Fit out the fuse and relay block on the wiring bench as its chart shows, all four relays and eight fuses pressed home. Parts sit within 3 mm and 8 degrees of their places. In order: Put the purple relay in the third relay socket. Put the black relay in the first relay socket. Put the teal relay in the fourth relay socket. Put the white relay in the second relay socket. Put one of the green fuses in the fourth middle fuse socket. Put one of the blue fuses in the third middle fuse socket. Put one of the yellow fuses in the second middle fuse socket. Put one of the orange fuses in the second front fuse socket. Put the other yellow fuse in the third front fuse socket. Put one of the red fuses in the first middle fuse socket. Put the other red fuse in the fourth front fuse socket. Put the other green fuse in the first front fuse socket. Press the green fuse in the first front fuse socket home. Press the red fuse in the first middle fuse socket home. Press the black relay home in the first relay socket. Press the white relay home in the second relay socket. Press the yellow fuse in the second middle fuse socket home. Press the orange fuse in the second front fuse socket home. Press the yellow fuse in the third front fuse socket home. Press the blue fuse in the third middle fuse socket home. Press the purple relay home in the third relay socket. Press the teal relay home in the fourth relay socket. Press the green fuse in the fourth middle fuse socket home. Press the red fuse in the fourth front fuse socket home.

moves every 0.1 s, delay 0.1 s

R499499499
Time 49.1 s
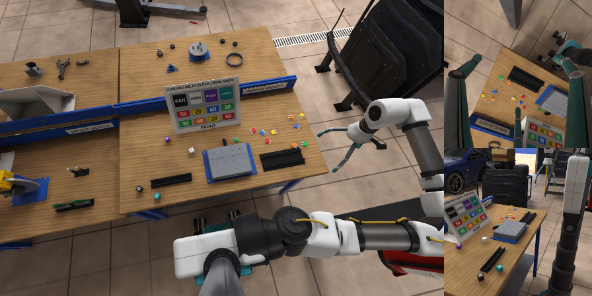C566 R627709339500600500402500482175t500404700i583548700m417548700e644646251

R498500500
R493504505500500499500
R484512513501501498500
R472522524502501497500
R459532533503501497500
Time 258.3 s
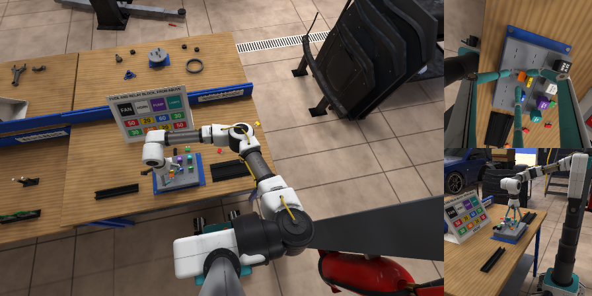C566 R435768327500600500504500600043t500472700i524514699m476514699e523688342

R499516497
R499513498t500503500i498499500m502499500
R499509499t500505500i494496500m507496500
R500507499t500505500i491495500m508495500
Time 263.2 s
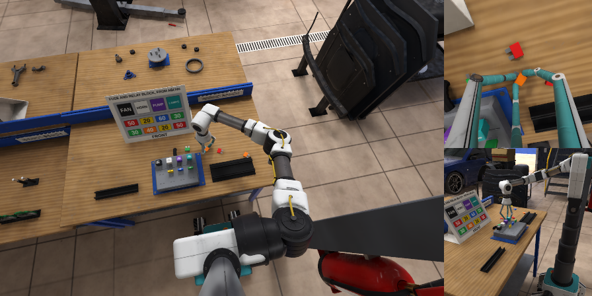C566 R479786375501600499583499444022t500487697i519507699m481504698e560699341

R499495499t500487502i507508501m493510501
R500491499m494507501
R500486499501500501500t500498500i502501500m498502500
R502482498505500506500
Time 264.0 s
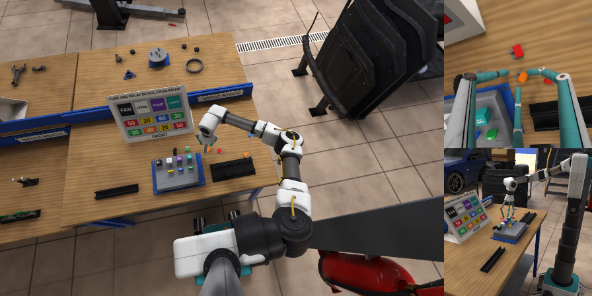C566 R480779374485598511581519445046t500471699i526515700m474515700e572698339

R517494486524499537500
R516497486523499535500
R514499486521499531500
R511503489515499523500
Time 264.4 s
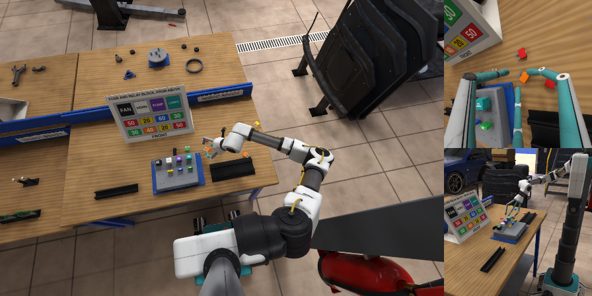C566 R482776373449579534566561456046t500471699i526515699m474515700e600703323

R508506491510499514500
R504506495505500507500
hold
hold
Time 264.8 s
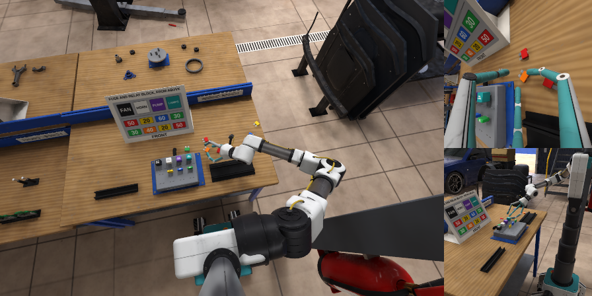C566 R484777371437565542555576464046t500471699i526515699m474515700e610706312

hold
hold
hold
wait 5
R494503501500497500500
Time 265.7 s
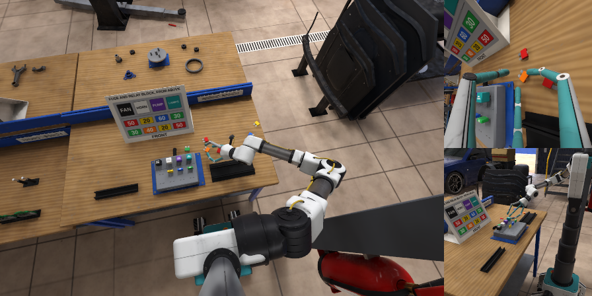C566 R484778371437565542554576464046t500471699i526515699m474515700e611706311

R490508504500495500500
R488514507500495500500
R490517506500496500500
R494515503
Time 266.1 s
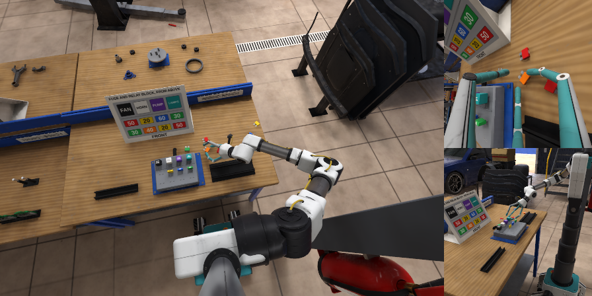C566 R481781373435565539556576466046t500471699i526515699m474515700e609706313

R497512500t500503500i498499500m503499500
R499508499t500508500i493496500m507496500
R499505498i494497500
R499504499t500505499i494497499m506497499
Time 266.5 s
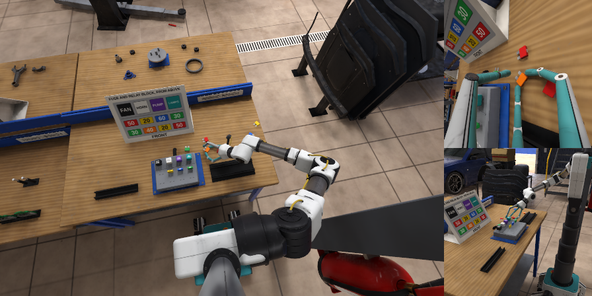C566 R480785374434565538556576467035t500476699i521511699m479511699e607707315

R499503499t500508498i489495497m511495497
R498503499t500511496i484493495m516493495
R498502499t500509497
R498501498
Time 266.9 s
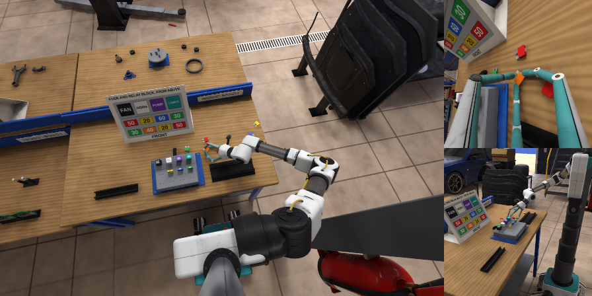C566 R480786374434565538556576467021t500488696i518505698m481505698e606708315

Rt500501500
R499497498
R499492498
R499484499
R500477499
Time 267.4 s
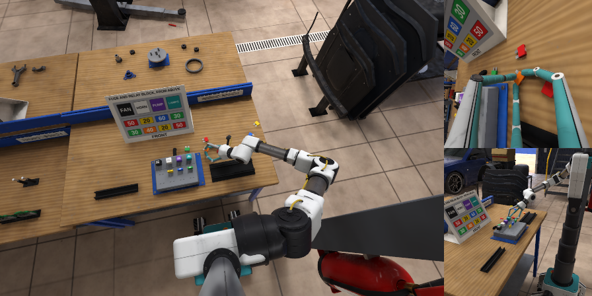C566 R480786373434565538556576467019t500490696i519504698m482504698e606708314

R499472499
R499471498
R499479498
hold
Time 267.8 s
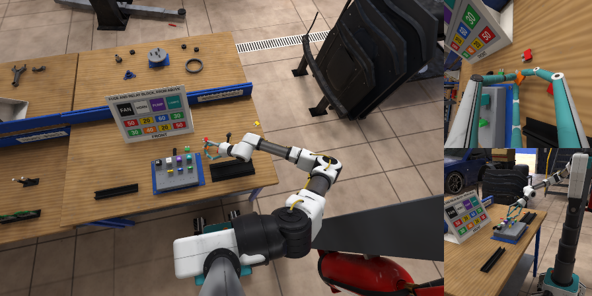C566 R480778373434565539556576467019t500490696i519504698m482504698e608705315

hold
hold
R499498499
hold
R498495497502499499500
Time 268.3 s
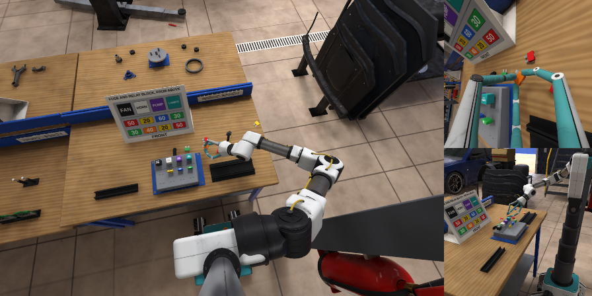C566 R480775373434565538556576467019t500490696i519504698m482504698e609704315

R496488492504497497500
R493483484509494492500
R493482473514489487500e501493503
R493483464520484481500e500494505
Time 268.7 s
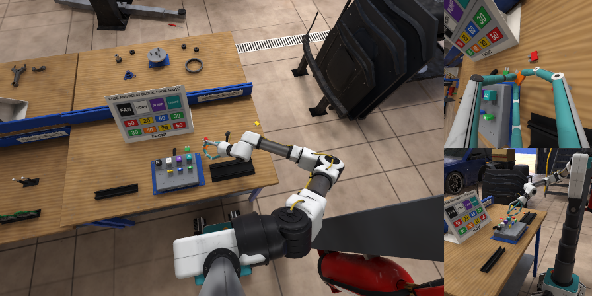C566 R479772371436566539561575474019t500490696i519504698m482504698e609704315

R494485457524480477500e498494506
R494487453526478475500e493498509
R493488451526477473500e487500512
R491490451525477472500e479503516
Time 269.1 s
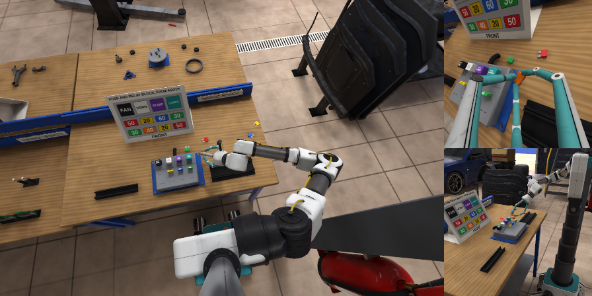C566 R478768358443569544580560509019t500490696i519504698m482504698e608703317

R490492452524477472500e471505520
R486493455523476471500
R483493458523475470500
R478493463522475469500
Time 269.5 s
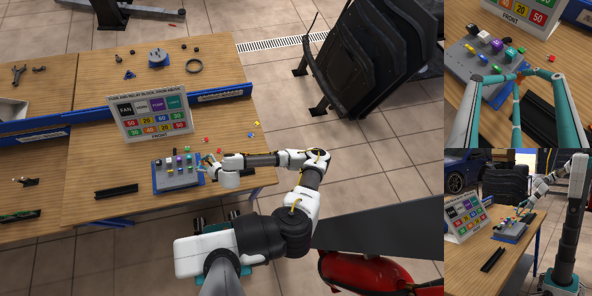C566 R476766343453573550586525544019t500490696i519504698m482504698e599705323

R473495467521475469500
R467497471519475468500e417496533
R462497475518474468500e403478538
R458497479517474468500e390456540
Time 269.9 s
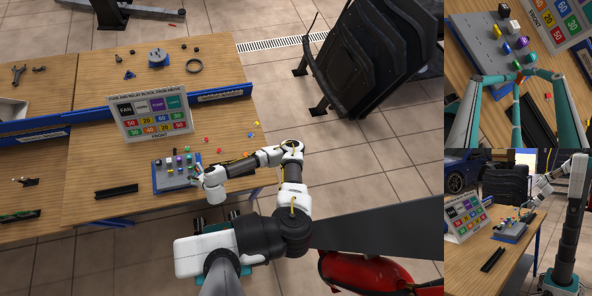C566 R468765333464575556571483569019t500490696i519504698m482504698e576707334

R455497482517474467500e382439533
R454498484516475467500e378429519
R452499485514475466500e381427502
R453500485513476466500e396442488
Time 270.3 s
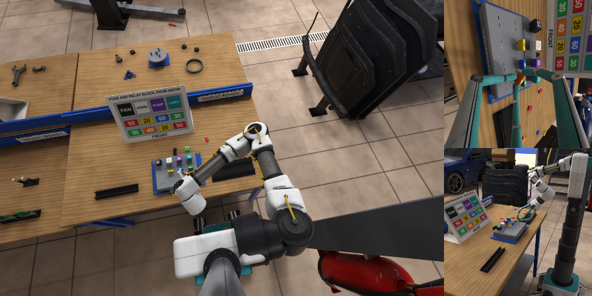C566 R455764327474575561536449578019t500490696i519504698m482504698e538691345

R456500485511477468500
R462501484508480473500
R469502482505485480500
R477505485503491487500
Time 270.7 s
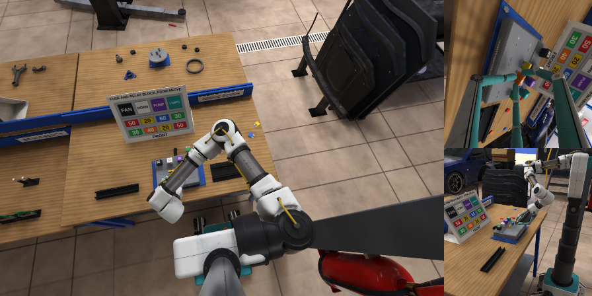C566 R442765324484574565495433574019t500490696i519504698m482504698e509676340

R487508489e485511489
R494509495e497514495
R499507498500499500500e503512500
R500504500
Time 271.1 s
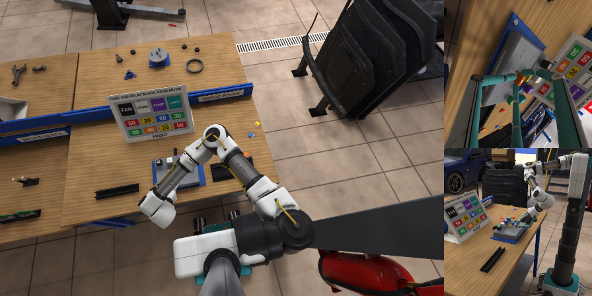C566 R438767321487574566485433573019t500490696i519504698m482504698e501677335

hold
hold
hold
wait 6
R501499499
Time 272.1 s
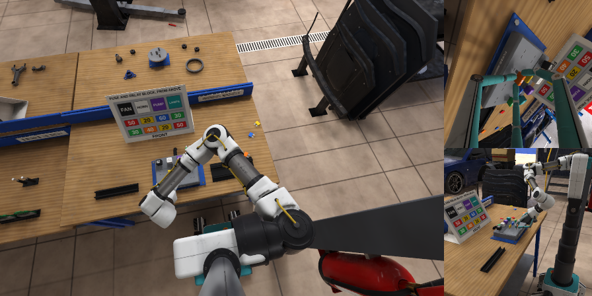C566 R438768321486574566485433572019t500490696i519504698m482504698e501678335

hold
hold
R500500499
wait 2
R499501500
R499503500
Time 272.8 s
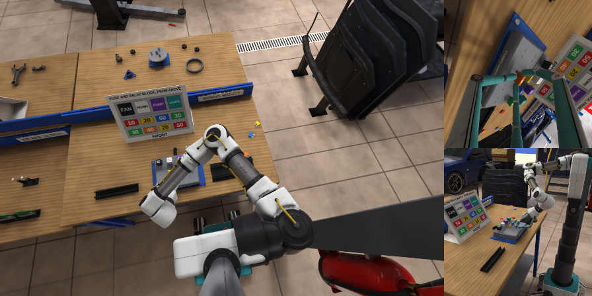C566 R438768321486574566485433572019t500490696i519504698m482504698e501678335

R499505500
R499506500
R500506500
R500506500
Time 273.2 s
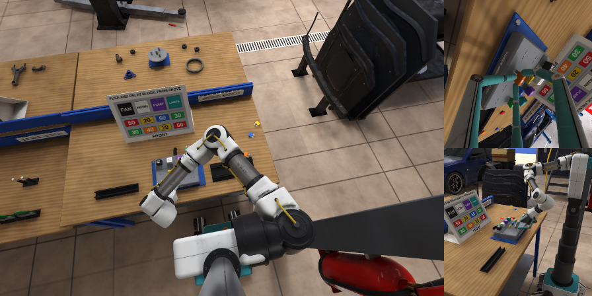C566 R438769321486574566485433572019t500490696i519504698m482504698e501679335

R500505499
R500504499
hold
hold
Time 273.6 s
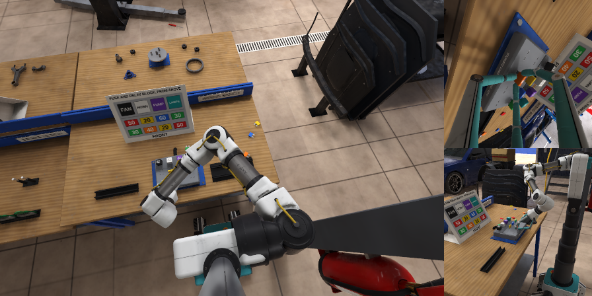C566 R438771321486574566485433572019t500490696i518505698m482505698e501680335

R500501499
hold
hold
R500502499
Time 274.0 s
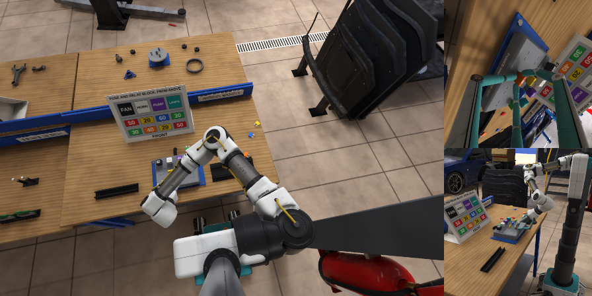C566 R438771321486574566485433572019t500490696i518505698m482505698e501680335

R500503498t500499500i486497496
R500504497t500495502i491500498m509500498
R500504497t500487503i500505500m500506500
R500502497t500483503i507509501m493509501
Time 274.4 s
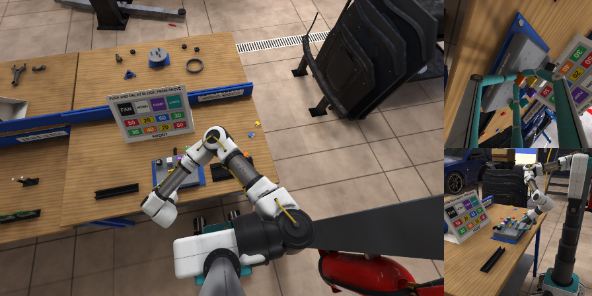C566 R438772321486574566485433572021t500488696i519506698m482506698e501680334

R500499498t500483503i507507501m493508501
R499495497t500480504i506505501m494505501
R500492497t500479504m498501501
R500489498t500478504i501500500
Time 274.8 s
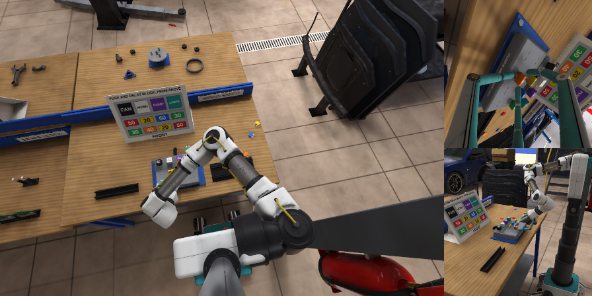C566 R438771321486574566485432572039t500482697i526515699m474515699e500680334

R500485500t500480503m500499500
R500482501t500484502i499500500
R502479502t500495501i499500500m502499500
R511479509499502501500t500511498i494497498m507496498
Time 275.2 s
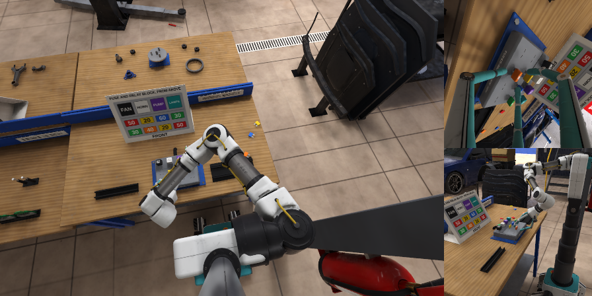C566 R438767321486574566485433573053t500461701i526515699m474515700e501677335

R524480519497504502500t500519497i489493497m512493497e534487521
R539483531493507504500t500502499i501501500m498501500e557487530
R551486541490509506500t500499501i504502502m495503502e576486533
R558489548489511507500t500497501i506504502m493504502e591484533
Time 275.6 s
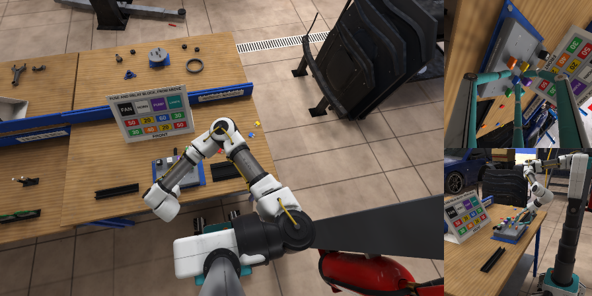C566 R445761326487576564489435575033t500474698i519511697m482510698e510673341

R562492551488513507500m497502500e600484527
R564493553487514506500e605485518
R566495554487514506500i501500500
R565498554487514506500
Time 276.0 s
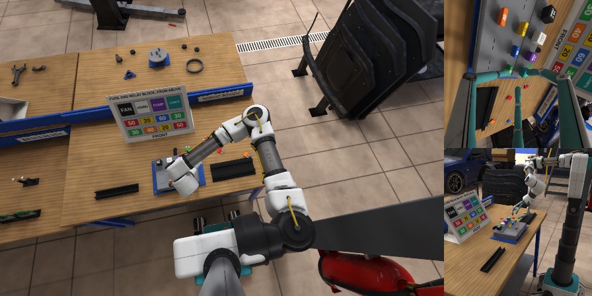C566 R464759342489583554505446584045t500471699i525515699m475515699e540668350

R563500555488514506500
R563501554487515505500
R564501554487515504500
R565501554488515504500
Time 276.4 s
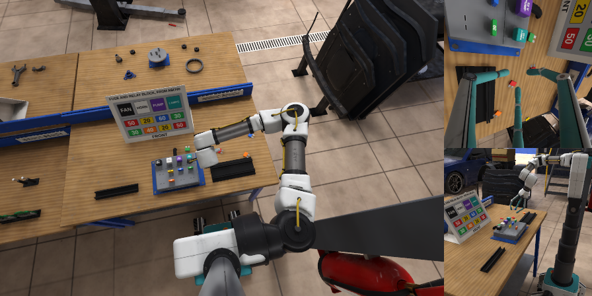C566 R485760359491590543522459589046t500471699i525514699m474515699e572664348

R564501555488515503500
R564502556488516503500
R564503557488516503500
R564505556488516502500
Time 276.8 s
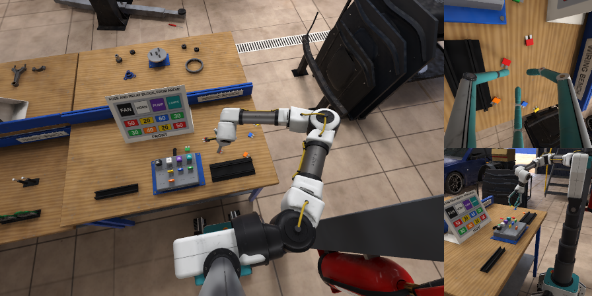C566 R504761374494594533536472589046t500471699i525514699m474515699e593663341

R565507555488516502500
R565510553489516501500
R564512552489516500500e505508496
R565515551489517500500e496510502
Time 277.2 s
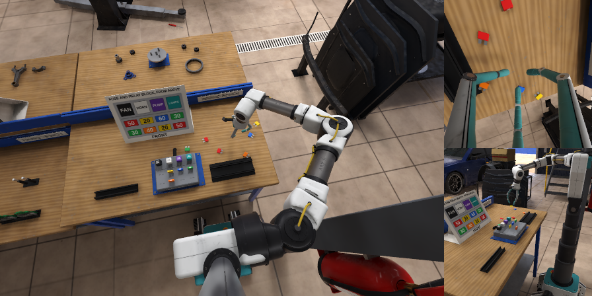C566 R528764394496598518555487583046t500471699i525514699m474515699e602665335

R564519549489516499500
R557523544491515499500
R546525536493513499500
R530525524495509499500
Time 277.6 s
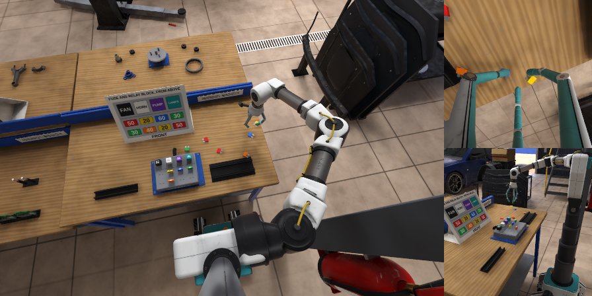C566 R549769410499600505569497572046t500471699i525514699m474515699e599669336

R516521514
R507514506
R502506501501501499500
hold
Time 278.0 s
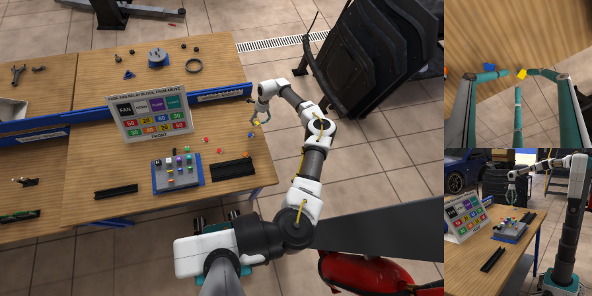C566 R557777416499600500575501567046t500471699i525514699m474515699e592674339

hold
hold
hold
hold
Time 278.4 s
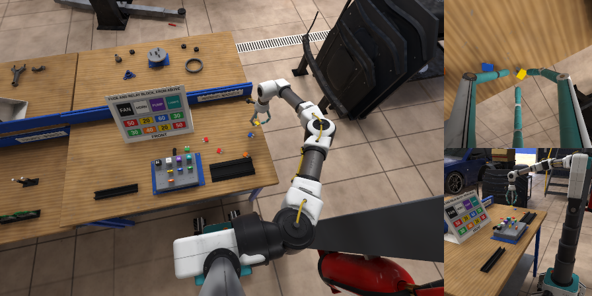C566 R557778416500600501575500566046t500471699i525514699m474515699e593674339

hold
hold
R499498498
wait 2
R497503499500502500500
R496509499500503500500
R495515499500503500500
R496518499500503500500
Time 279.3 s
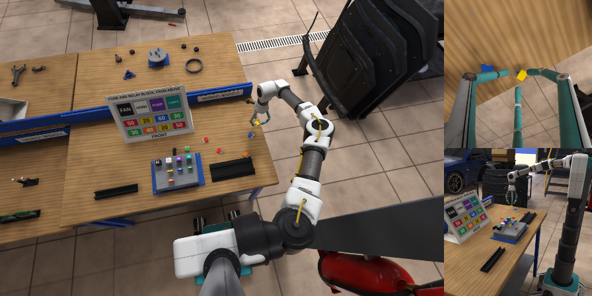C566 R557780416500600500576500565046t500471699i525514699m474515699e592675339

R497517498
R498514498t500503500i498499500m502499500
R498509498t500508500i493496500m507496500
R499506498t500511500i490494500m510494500
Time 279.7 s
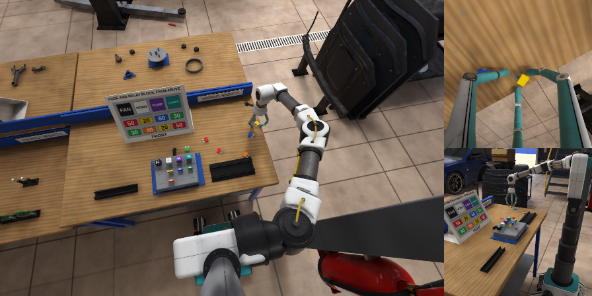C566 R556785416500600500578500563043t500473699i524514699m476514699e589678339

Rt500503499i496498499m503498499
Rt500506498i491495497m508495497
R499503498t500509497i485492495m514492495
R499503498i485492496m515492496
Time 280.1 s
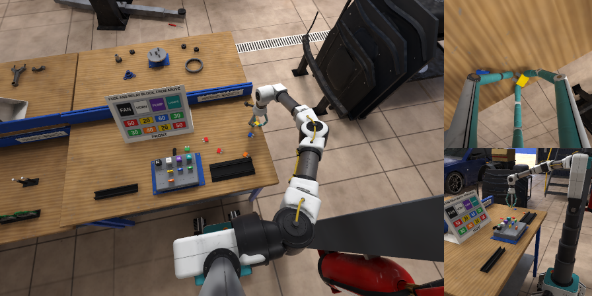C566 R556786417500600501578500563027t500483698i519510698m481509698e589679340

Rt500505498i486494496
Rt500502499
R498500497
R498498498
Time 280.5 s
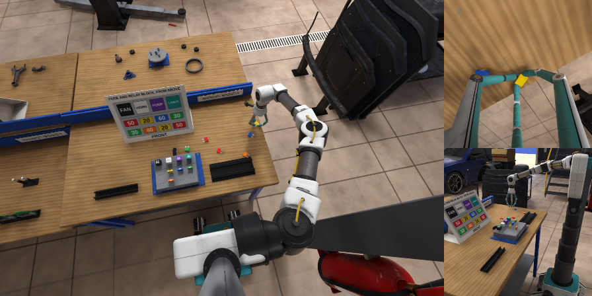C566 R556786417500600501578499563020t500489696i518507698m481507698e589679340

R498493498
R499488498
R499487498
hold
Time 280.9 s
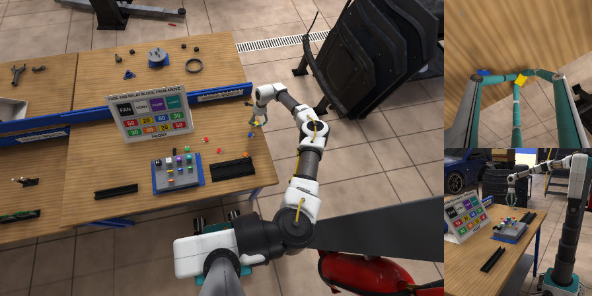C566 R556785416500600500578500563020t500489696i518505698m481505698e589679339

hold
hold
hold
R493495493500501500500
R485493488500504500500
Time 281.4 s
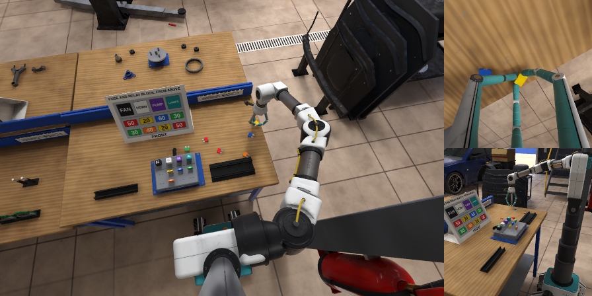C566 R556783416500600500578500563020t500489696i518505698m481505698e590678339

R475493480500511499500
R467494473500518499500
R459498467500525500500
R456500464500528500500
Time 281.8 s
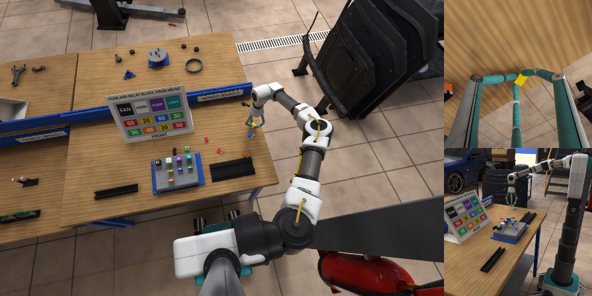C566 R551782413500600501582500558020t500489696i518505698m481505698e591676339

R457503465500527500500
R462505468499523500500
R472507475499516500500
R482508483
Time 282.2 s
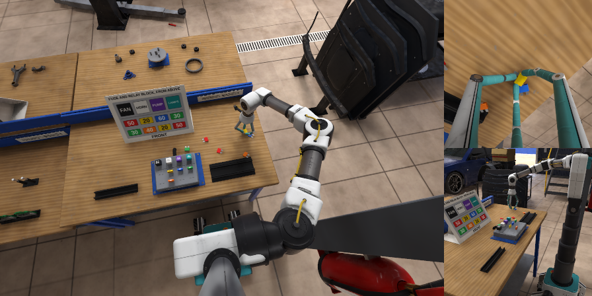C566 R536783401501600501596499528020t500489696i518505698m481505698e591675340

R491507490
R495505495500501500500m513498496
R497501498t500496501i491500498m509500498
R498498499t500487503i500505500m500506500
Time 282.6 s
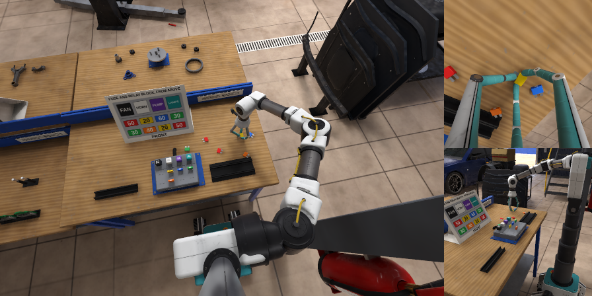C566 R531785396501600500598499521020t500489696i518505698m481505698e590676340

R499496499t500483503i506509501m494509501
R499494499t500487502i507508501m493508501
R499490499t500494501i506505501m494505501
R499485499500500502500i502502501m498501501
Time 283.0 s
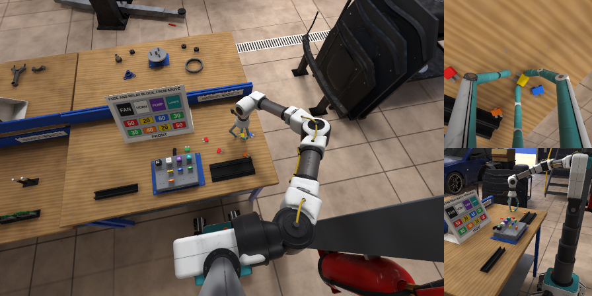C566 R531785396501600500598499520042t500472699i523513699m476514699e590676340

R501481500499500508500
R506480500497500515500i500499500e526500486
R511483501495500525500i500499500e536510477
R515487502493500534500e538522470
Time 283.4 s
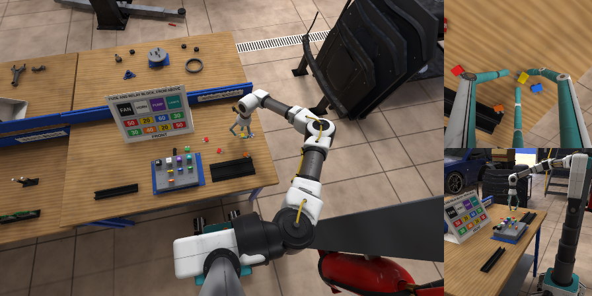C566 R531780396494600499598506520047t500471699i526515700m474515700e595675338

R519492503492501541500
R522495505491501544500
R522498505492501542500
R519501504494501537500
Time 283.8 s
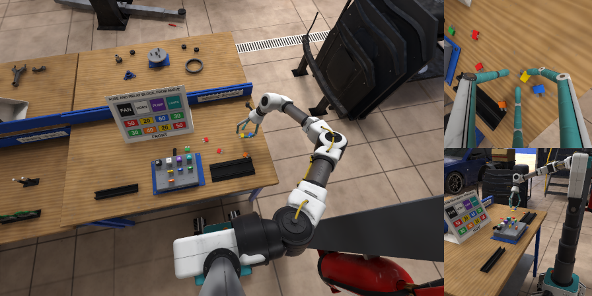C566 R533777397455589489587547517046t500471699i526515700m474515700e605684329

R513505502496501527500
R509507500498501517500
R504506499
hold
